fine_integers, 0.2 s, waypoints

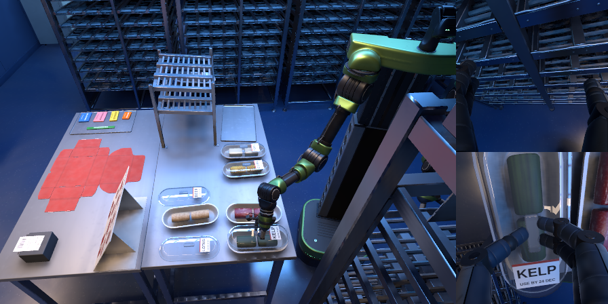R 586 -525 114, -3 -15 -99, -96 -29 7, 9, tips 0 -12 144, 12 14 146, -12 14 146. L 380 249 204, 73 46 -51, 32 -88 -35, 126, tips 0 75 145, 12 -74 147, -12 -74 147. Base. Camera 1284 -499 1289, -70 -18 -69, -25 97 0
58597,-52541,11398,24145,-17857,989,940,0,-1230,14351,1151,1423,14562,-1152,1416,14579,38015,24861,20405,-23765,-1813,-12048,12610,0,7516,14544,1152,-7405,14655,-1151,-7406,14655,0,0,0

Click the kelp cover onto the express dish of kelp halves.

58633,-52577,9224,24106,-17820,966,0,0,1453,12767,1152,-973,13366,-1151,-1078,13378,37995,24873,20405,-23765,-1820,-12054,12610,0,7519,14542,1152,-7410,14652,-1151,-7410,14652,0,1,1
